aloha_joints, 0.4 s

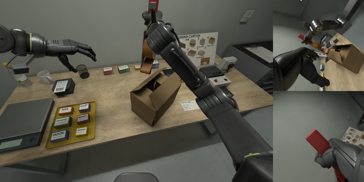R joints 65 17 -45 101 -6 -67 135, 667 -30 1411, 75 66 -1, 65 -75 9, 0, tips 18 44 92, 18 32 71, 4 26 69, -7 21 66, -17 32 84. L joints 124 76 -107 120 122 -43 -31, 467 194 1304, 30 -26 -92, -38 85 -37, 71, tips 13 3 104, 18 -81 105, 3 -82 105, -11 -82 103, -23 -82 89. Torso joints 869. Base. Head 0 49. Camera 133 1 1536, 66 0 -75, 0 -100 0
[2.160, 1.333, -1.870, 2.088, 2.129, -0.745, -0.537, 0.88, 0.013, 0.003, 0.104, 0.018, -0.081, 0.105, 0.003, -0.082, 0.105, -0.011, -0.082, 0.103, -0.023, -0.082, 0.089, 1.128, 0.291, -0.779, 1.766, -0.113, -1.166, 2.348, 0.00, 0.018, 0.044, 0.092, 0.018, 0.032, 0.071, 0.004, 0.026, 0.069, -0.007, 0.021, 0.066, -0.017, 0.032, 0.084, 0.869, 0.000, 0.000, 0.000, 0.000, 0.849]

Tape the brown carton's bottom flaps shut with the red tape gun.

[2.029, 1.204, -1.826, 2.084, 2.222, -0.670, -0.852, 0.89, 0.013, 0.003, 0.104, 0.018, -0.081, 0.105, 0.003, -0.082, 0.105, -0.011, -0.082, 0.102, -0.023, -0.083, 0.089, 1.120, 0.396, -0.712, 1.668, -0.145, -1.078, 2.353, 0.00, 0.018, 0.057, 0.084, 0.018, 0.028, 0.064, 0.004, 0.024, 0.065, -0.007, 0.018, 0.058, -0.016, 0.032, 0.083, 0.869, 0.000, 0.000, 0.000, -0.002, 0.849]
